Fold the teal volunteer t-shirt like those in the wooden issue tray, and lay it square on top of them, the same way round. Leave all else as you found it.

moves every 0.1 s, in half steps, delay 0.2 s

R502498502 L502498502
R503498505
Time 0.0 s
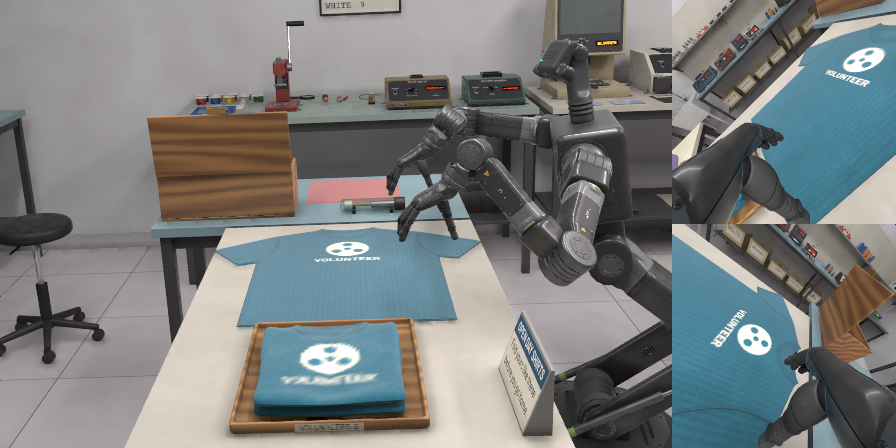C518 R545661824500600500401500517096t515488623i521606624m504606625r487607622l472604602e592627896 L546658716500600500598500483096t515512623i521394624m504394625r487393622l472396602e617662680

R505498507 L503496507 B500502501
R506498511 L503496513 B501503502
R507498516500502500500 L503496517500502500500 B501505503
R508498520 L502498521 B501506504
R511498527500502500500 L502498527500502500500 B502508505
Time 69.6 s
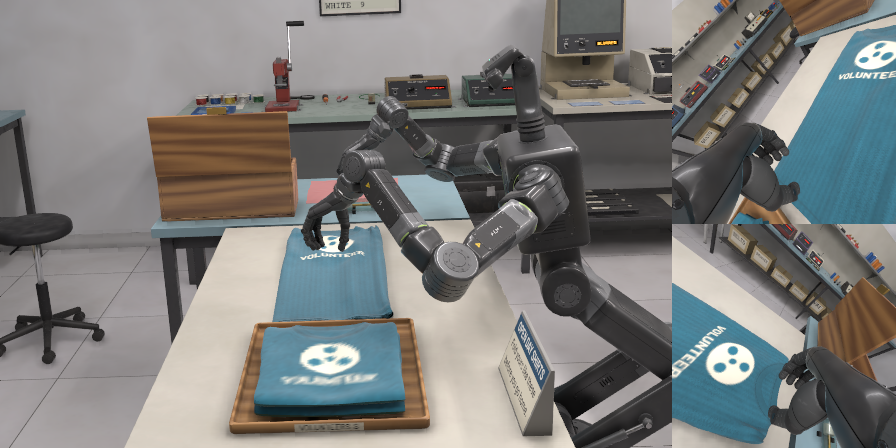C518 R506656835500600500401500510040t515519624i521575625m504575625r487575622l472577609e575655879 L486659709501600500586499449040t515481624i521426625m504425625r487425621l472423609e551655647

hold
hold
hold
hold
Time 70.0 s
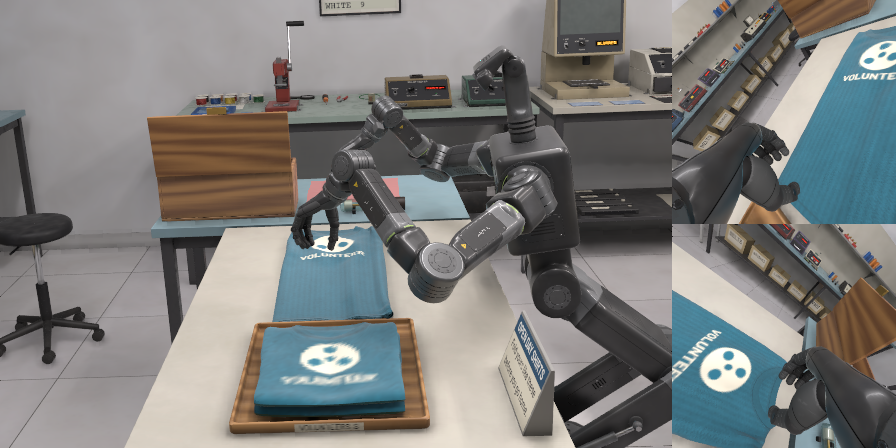C518 R504655835500600500401499511040t515519624i521575625m504575625r487575622l472577609e571654878 L483657709500600500585500448040t515481624i521426625m504425625r487425621l472423609e543655646

hold
hold
hold
hold
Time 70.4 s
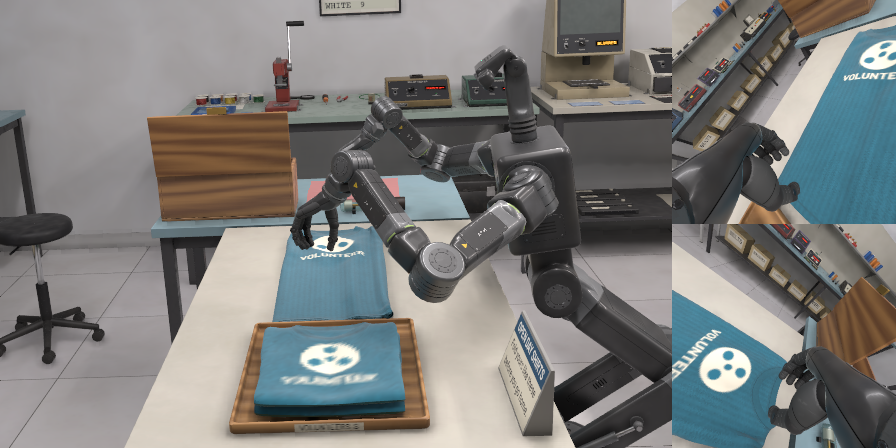C518 R503655835500600500401500511040t515519624i521575625m504575625r487575622l472577609e571655877 L482658709500600500585500448040t515481624i521426625m504425625r487425621l472423609e543655646

hold
hold
hold
R501498496498500500500
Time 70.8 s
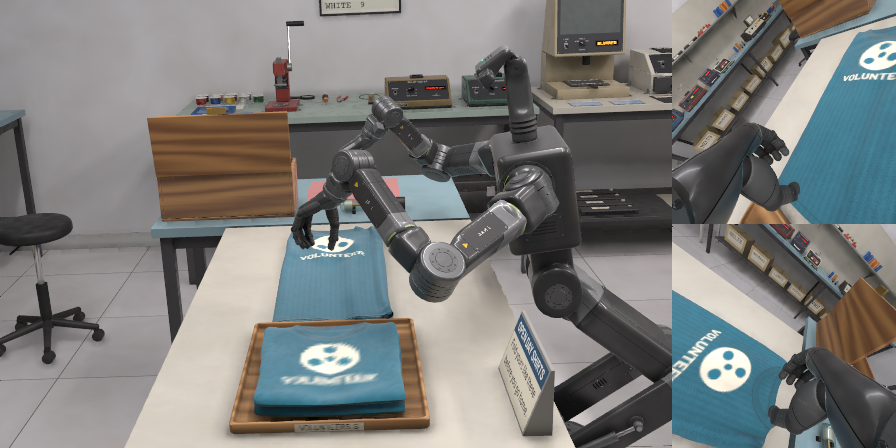C518 R503655835500600500401500511040t515519624i521575625m504575625r487575622l472577609e571654878 L483658709500600500585500448040t515481624i521426625m504425625r487425621l472423609e543655646

R503500490496498501500
R501502480490494501500e502500502
R502504467486492500500e502498502
R502504457480492499500e502498502
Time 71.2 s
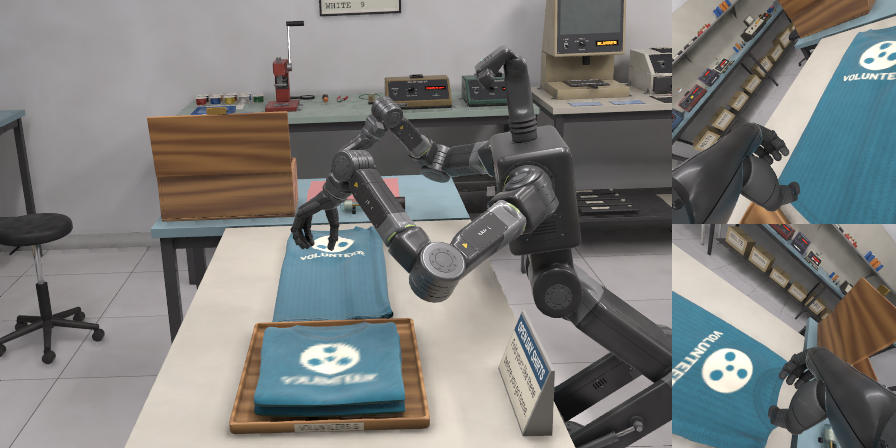C518 R503655834500600498401500510040t515519624i521575625m504575625r487575622l472577609e571655877 L483658709500600500585500448040t515481624i521426625m504425625r487425621l472423609e543655646

R503504445474490499500e504500501
R506506437467488498500e506502503
R511504428461488495500e506502503
R515500419455488492500e506502503
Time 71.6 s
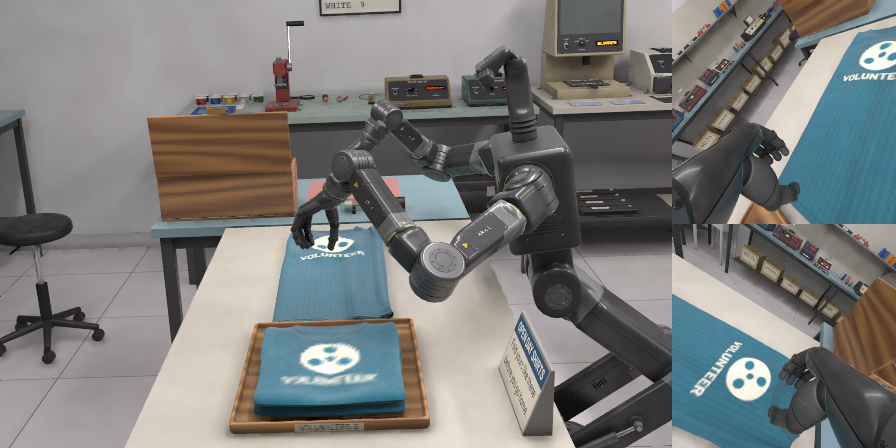C518 R504657824501599484400502504040t515519624i521575625m504575625r487575622l472577609e572654878 L483658709500600500585500448040t515481624i521426625m504425625r487425621l472423609e543655646

R523492412448488489500e509500505
R528484407442488486500e509502505
R534476405435492480500e509502505
R536464406430494473500e509502505
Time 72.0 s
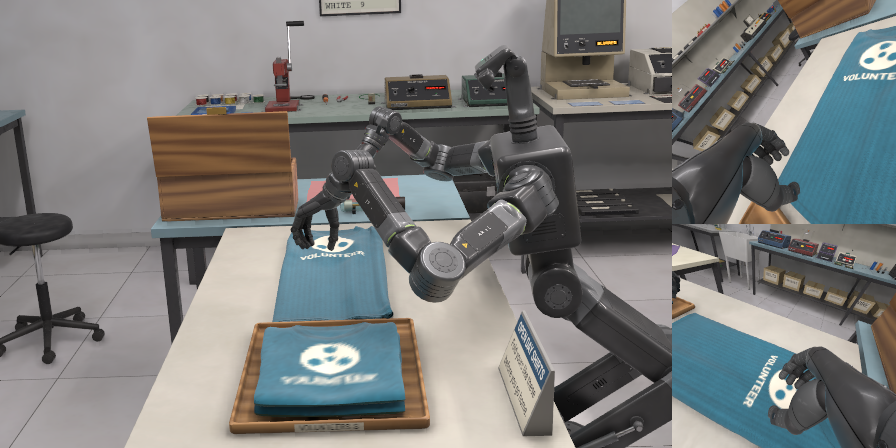C518 R507656807510588454401508494040t515519624i521575625m504575625r487575622l472577609e573655878 L483658709500600500585500448040t515481624i521426625m504425625r487425621l472423609e543655646

R537450412425498468500e511500505
R534436421420502460500e513502506
R529426432415504453500e513502506
R517418449412508445500e513502506
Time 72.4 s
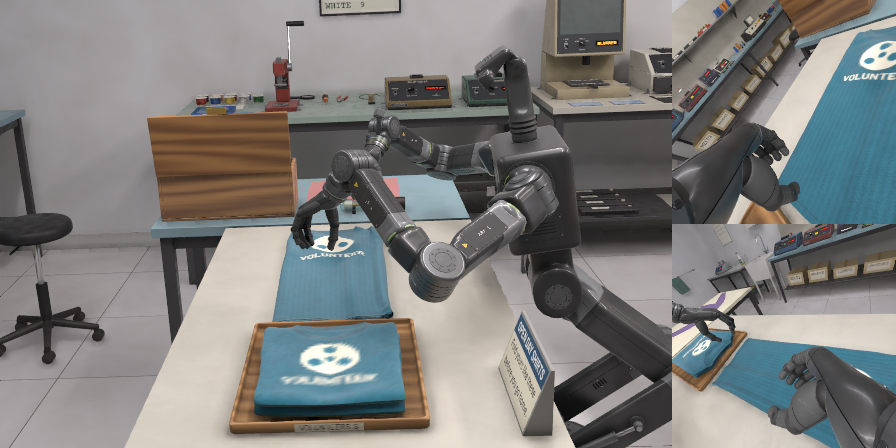C518 R515647787526554420404522483040t515519624i521575625m504575625r487575622l472577609e574655879 L483658709500600500585500448040t515481624i521426625m504425625r487425621l472423609e543655646

R502412469409512435500e515502506
R483414490410518427500e515504506
R463420511409522421500e513502506
R442438532410524415500e513502506
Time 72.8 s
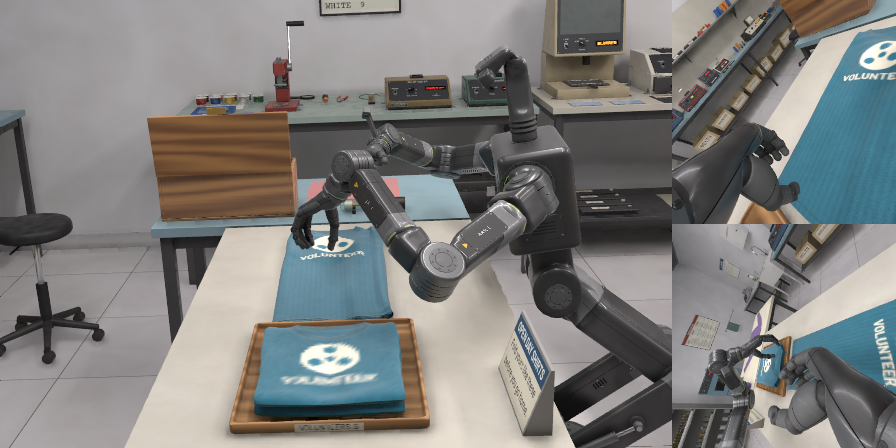C518 R517629777529488405416545469040t515519624i521575625m504575625r487575622l472577609e577655881 L483658709500600500585500448040t515481624i521426625m504425625r487425621l472423609e543655646

R423460555409528409500e515502506
R409492571413532405500e515502506
R402528584414536400500
R404568594418540398500
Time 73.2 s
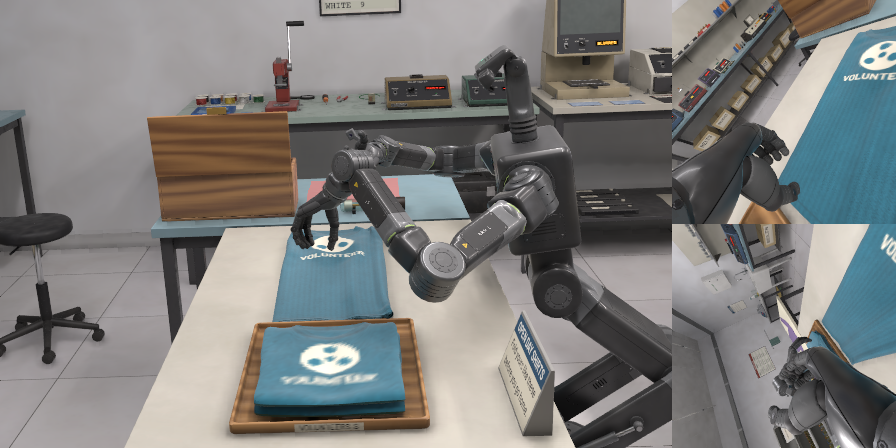C518 R506616783495435424439562451040t515519624i521575625m504575625r487575622l472577609e580655882 L483658709500600500585500448040t515481624i521426625m504425625r487425621l472423609e543655646

R412606598421544393500e515498506
R432638598427548393500e513496506
R455650587432548396500
R470634561431546404500
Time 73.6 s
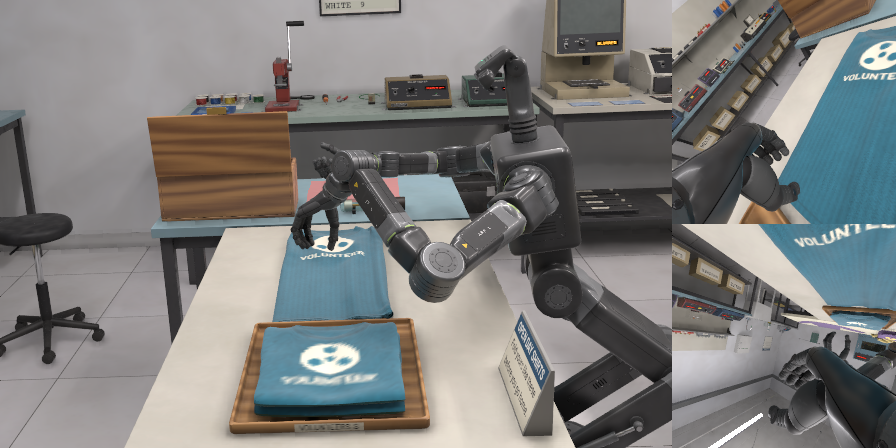C518 R481631805423438482470559425040t515519624i521575625m504575625r487575622l472577609e583655883 L483658709500600500585500448040t515481624i521426625m504425625r487425621l472423609e543655646

R476592515430538416500
R482556472431530424500e437518464
R494534442434522430500e427520453
R510528426440518429500e429518451
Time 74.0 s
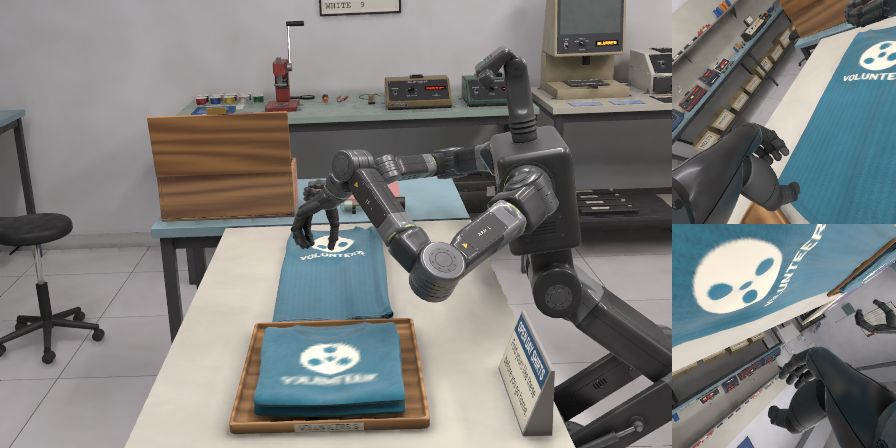C518 R474658816403499523478536409040t515519624i521575625m504575625r487575622l472577609e580656882 L483658709500600500585500448040t515481624i521426625m504425625r487425621l472423609e543655646

R527524416448512430500e431510451
R543518412455506431500e437506450
R555512410463502432500e443506451
R563504415469498435500e447502451
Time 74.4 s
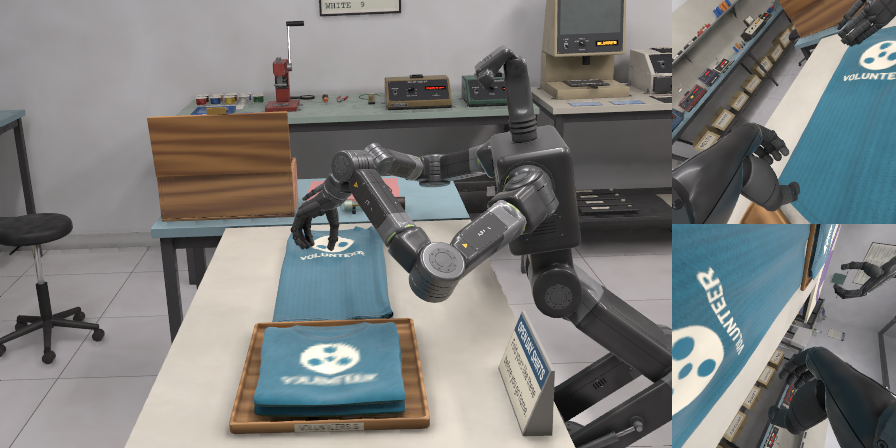C518 R477666801419553523479510403040t515519624i521575625m504575625r487575622l472577609e567659873 L483658709500600500585500448040t515481624i521426625m504425625r487425621l472423609e543655646

R570498420476494439500e451502452
R574496432482490442500e460502455
R575494442487488445500e464500458
R572490450491488451500e469498462
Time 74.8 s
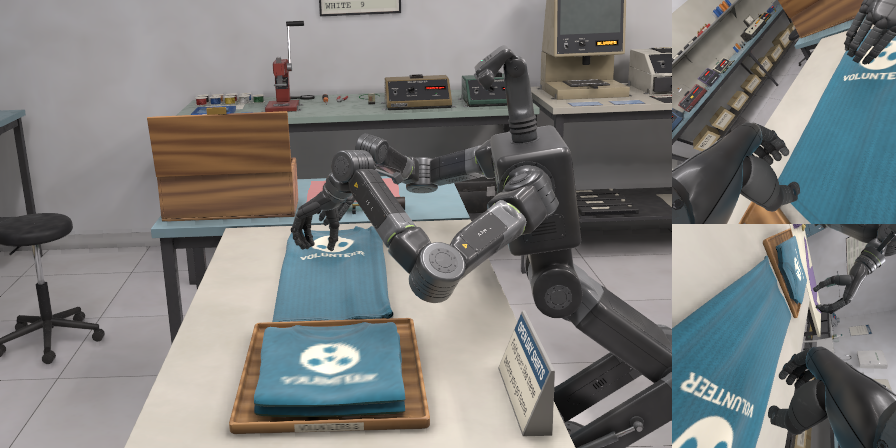C518 R491669784450586508483499402040t515519624i521575625m504575625r487575622l472577609e556660863 L483658709500600500585500448040t515481624i521426625m504425625r487425621l472423609e543655646

R567488461494488456500e473500465
R562484468497488462500e477500467
R553484475498488468500e480500472
R546484482499490474500e483498476
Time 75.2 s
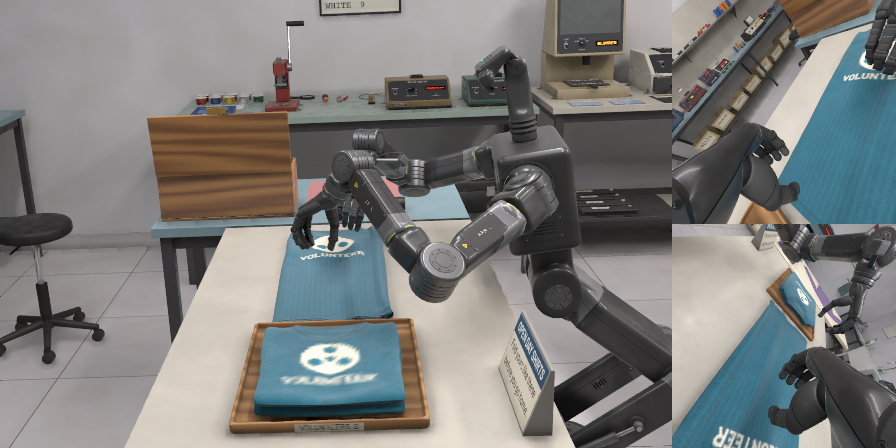C518 R506667775480598501491499400040t515519624i521575625m504575625r487575622l472577609e550660855 L483658709500600500585500448040t515481624i521426625m504425625r487425621l472423609e543655646

R537488487499490480500e487500481
R529488492500492486500e492498485
R520492495501496490500
hold
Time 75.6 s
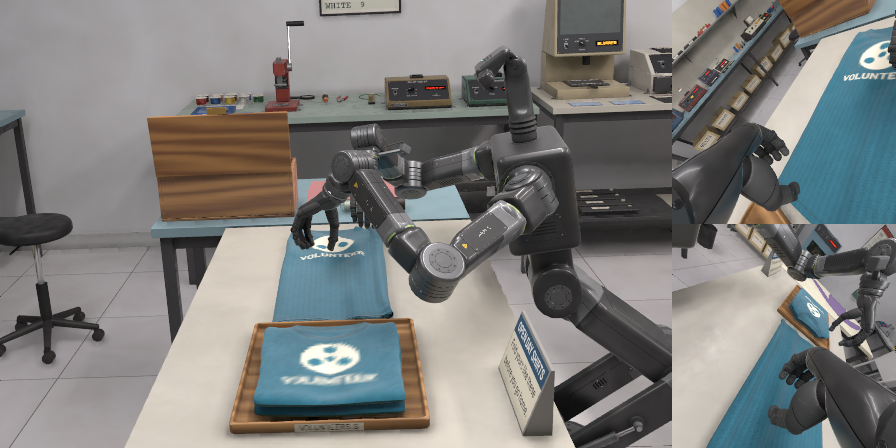C518 R515665771497600500498500400040t515519624i521575625m504575625r487575622l472577609e547660850 L483658709500600500585500448040t515481624i521426625m504425625r487425621l472423609e543655646

R504498501
hold
hold
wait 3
R503498504
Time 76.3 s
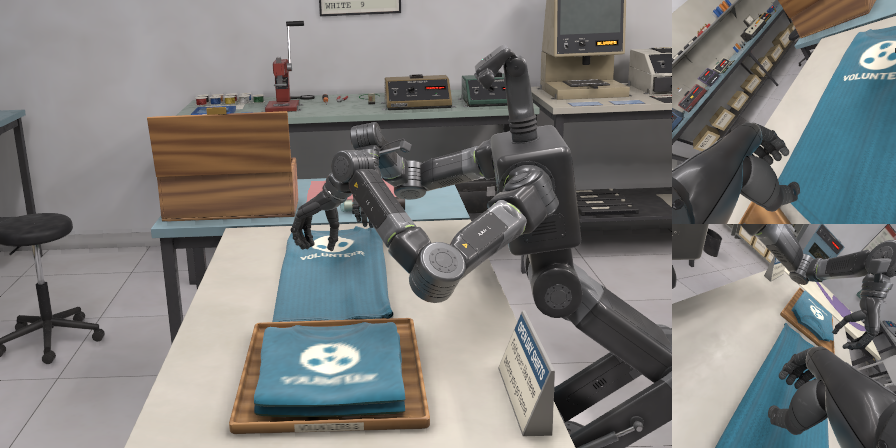C518 R517664771500600500499500400040t515519624i521575625m504575625r487575622l472577609e546660849 L483658709500600500585500448040t515481624i521426625m504425625r487425621l472423609e543655646

hold
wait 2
R502502500t500497500i500503500m500503500r500503500l501503500 L499498508500504500500t500503500i500496500m500497500r500497500l500497500
R502504500t500491500i500508500m500508500r500509500l501508500 L496498519500508500500t500509500i500491500m500491500r500491500l501494500
R502508500t500490500i500509500m500509500r500510500l501507500 L492498529500512500500t500509500i500490500m500491500r500491500l500491500
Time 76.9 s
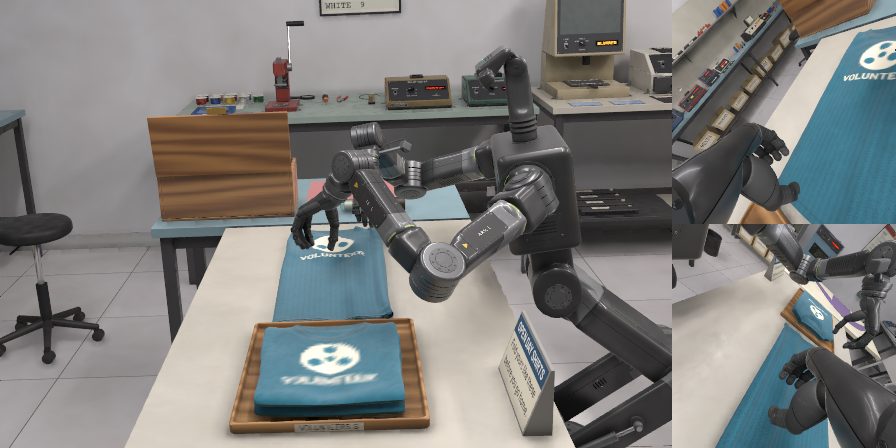C518 R517664771500600500499500400040t515519624i521575625m504575625r487575622l472577609e547660850 L483658709500600500585500448040t515481624i521426625m504425625r487425621l472423609e543655646

R502510502m500507500 L489500538500516500500r500493500l500493500
R502514502l500503500 L484502547500522500500
R502516500 L481504555500524500500
R502518498 L482506559500526502500
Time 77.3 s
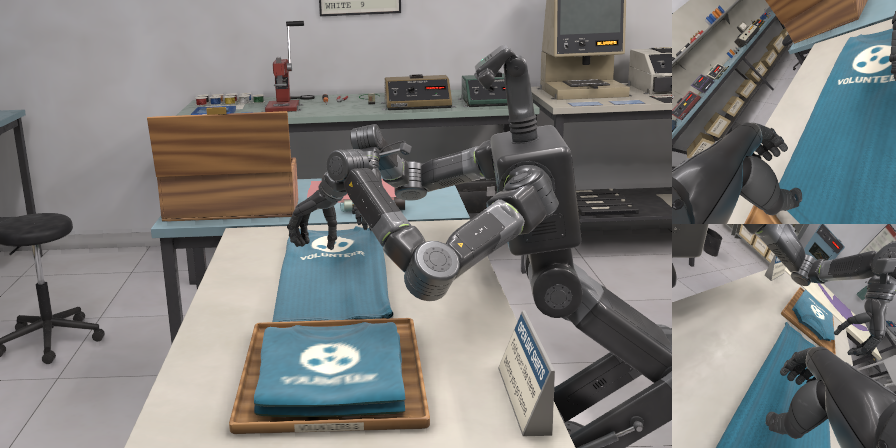C518 R517666771500600500499500400058t515510624i521583625m504583625r487584622l473584609e547661850 L481658714500600500581500441058t515489624i521416625m504417625r487416621l472414609e540655650

R502518498 L482508559500526502500
R502518500 L481510557500528502500
R502516500 L481512555500526500500
R504518499 L483514555500526500500
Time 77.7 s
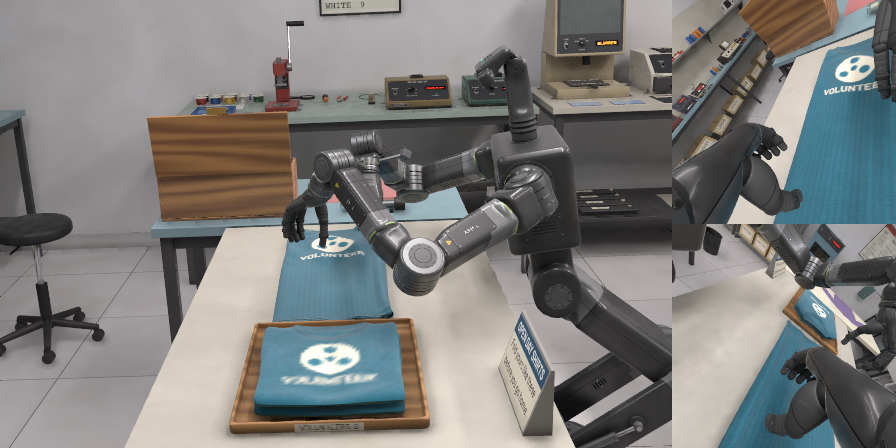C518 R517669770500600500499500400060t515509624i521584625m504584625r487585622l473587609e548663850 L477660723500600500571500430060t515490624i521416625m504416625r487415621l472413609e534655658

R504518497 L483514555500526500500
R502518498500498500500 L483514555500526502500
R502516500 L483514555500526502500
R502518500 L483516555500526500500
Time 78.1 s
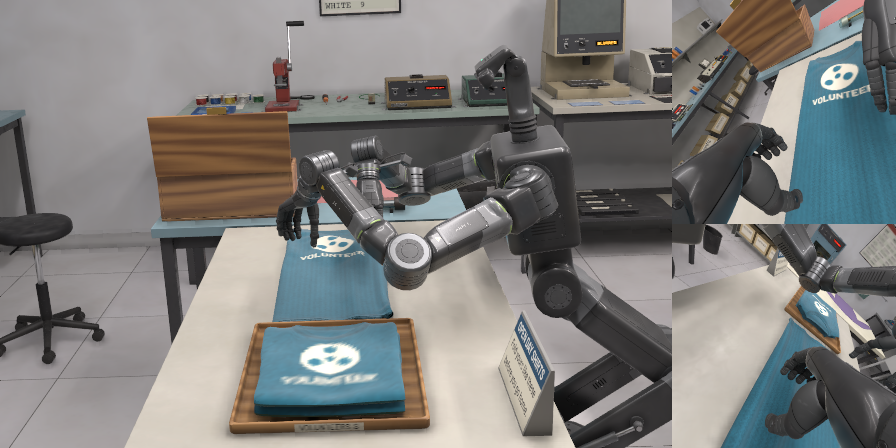C518 R517674770500600500499500400060t515509624i521584625m504584625r487585622l473587609e549665850 L472663735500600500555500417060t515490624i521416625m504416625r487415621l472413609e530656667

R504518499 L483516555500526500500
R502518498 L483518555500526502500
R502516498 L483520555500528502500
R502516498 L483522555500528500500
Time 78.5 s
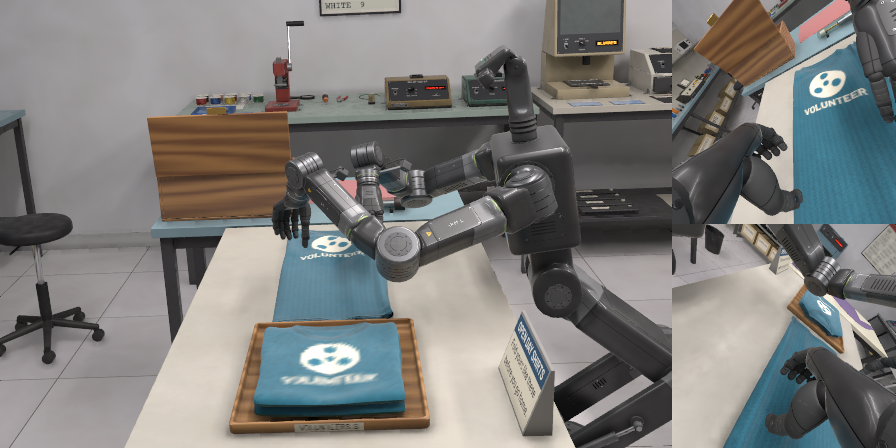C518 R517678770500600500500500400060t515509624i521584625m504584625r487585622l473587609e550667850 L468667746501600500539500408060t515490624i521416625m504416625r487415621l472413609e525655677

R504518497 L483524557500530500500
R502518498 L483528557500528502500
R502518498 L485532550500526502500
R502516498 L488534544500522502500
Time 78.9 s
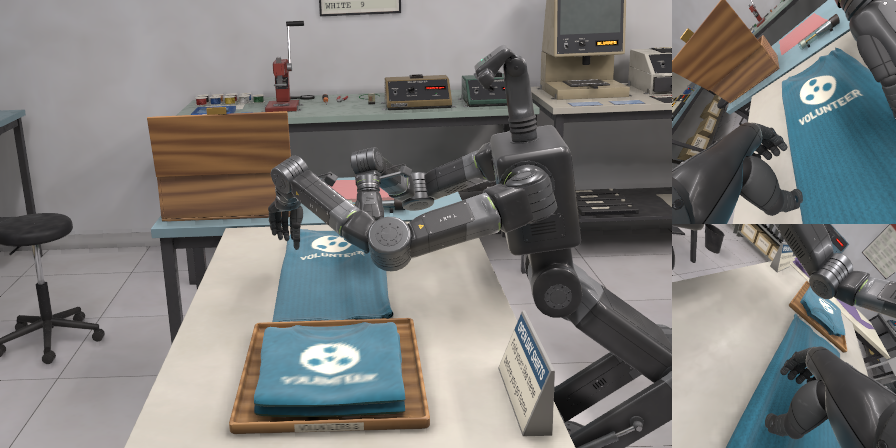C518 R517681769500600500500500400060t515509624i521584625m504584625r487585622l473587609e551669850 L464671757501600500520500402060t515490624i521416625m504416625r487415621l472413609e522653690

R504518497 L493538535500518500500
R502516498 L495544525500514500500
R502512498 L498544516500508500500
R502508498 L499540508500504502500
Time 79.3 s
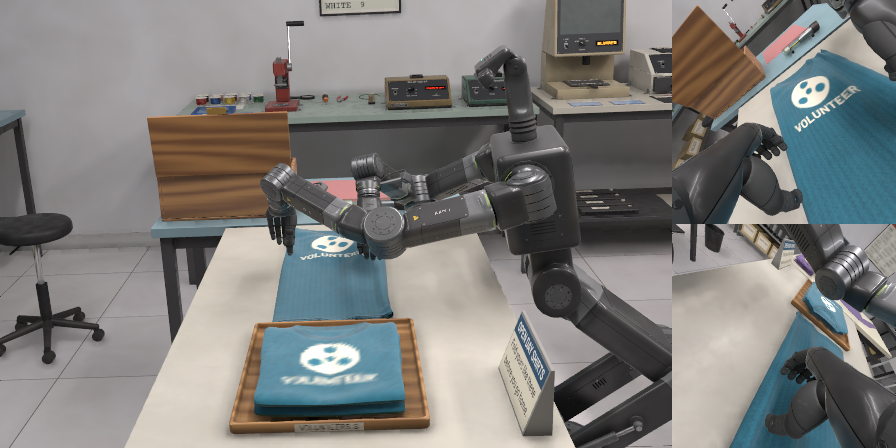C518 R517685769500600500500500400060t515509624i521584625m504584625r487585622l473587609e553671850 L461679766500600500504500400060t515490624i521416625m504416625r487415621l472413609e521650701

R502506498 L501530506500502502500
R502502500 L502516502
hold
L502498498
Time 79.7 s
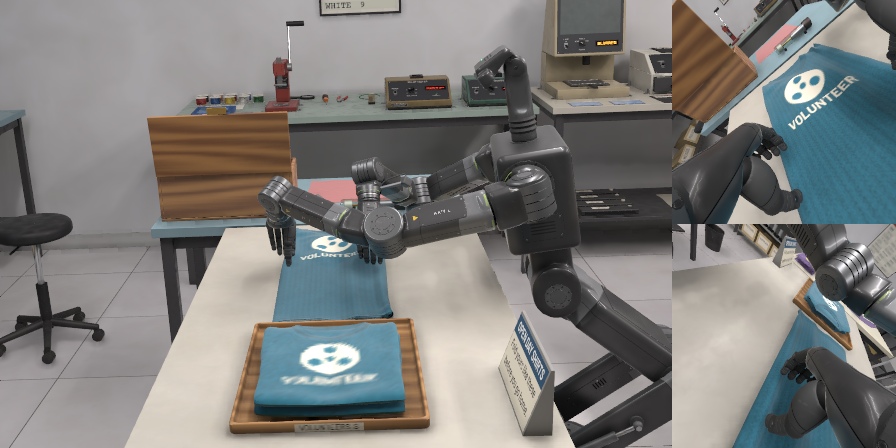C518 R517688769500600500500500400060t515509624i521584625m504584625r487585622l473587609e553672850 L460686769500600500500500400060t515490624i521416625m504416625r487415621l472413609e522652705

hold
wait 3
R501498496
hold
hold
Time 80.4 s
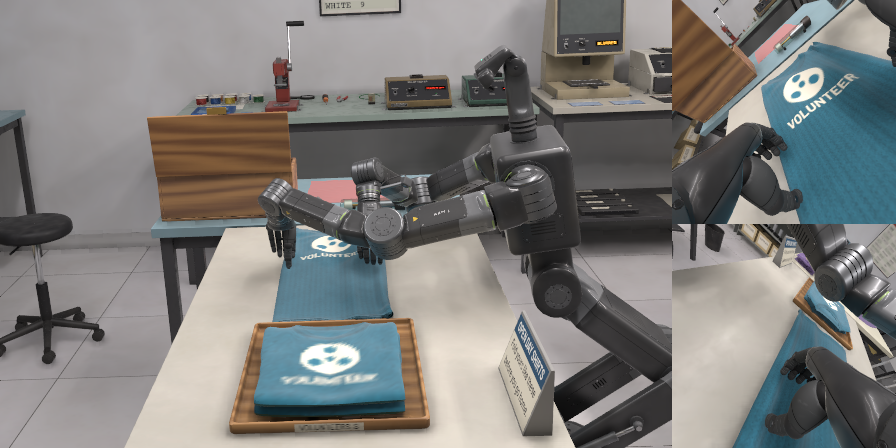C518 R517688769500600500500500400060t515509624i521584625m504584625r487585622l473587609e553672850 L460688769500600500500500400060t515490624i521416625m504416625r487415621l472413609e522653705

hold
R502500500 L502500500
R502502500 L502502500
R502508500 L502506500
R502510500 L502510498
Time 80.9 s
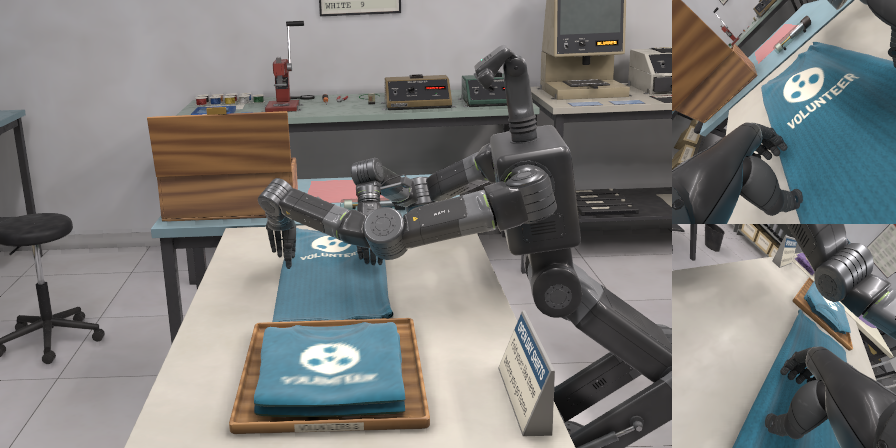C518 R517688768500600500500500400060t515509624i521584625m504584625r487585622l473587609e553672850 L460688769500600500500500400060t515490624i521416625m504416625r487415621l472413609e522653706

R502514500 L502514498
R500514500 L502516498
R500516500 L502516500
R502516500 L502516500
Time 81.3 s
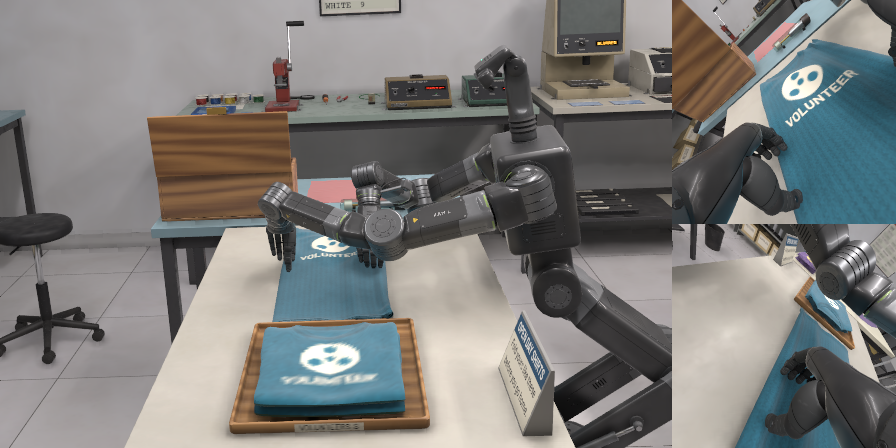C518 R517691768500600500500500400060t515509624i521584625m504584625r487585622l473587609e554673850 L460691769500600500500500400060t515490624i521416625m504416625r487415621l472413609e522654706

R502516500 L502514500
R502512500 L502510498
R502508498 L502506498
R502506498 L504506497
